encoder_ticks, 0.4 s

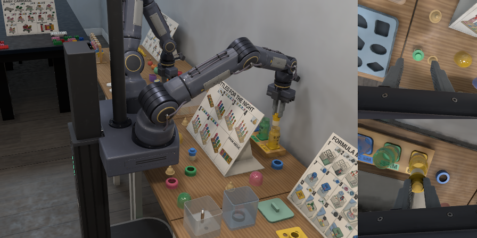R joints -10 67 6 49 -27 71 2, 640 -82 199, 0 0 -100, 35 -94 0, 20. L joints 6 12 -19 137 -33 27 18, 277 313 193, 1 0 -100, 23 -97 0, 45. Torso joints 595. Base. Camera -307 -1322 954, 32 82 -47, 93 -35 3
1937,2813,2116,2604,1744,2851,2075,20,2119,2183,1834,3602,1670,2355,2251,45,595,0,0,2048

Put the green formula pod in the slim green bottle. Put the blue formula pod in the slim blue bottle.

1937,2813,2115,2604,1744,2851,2075,14,2047,2422,1647,3675,1489,2034,2414,37,595,0,0,2048
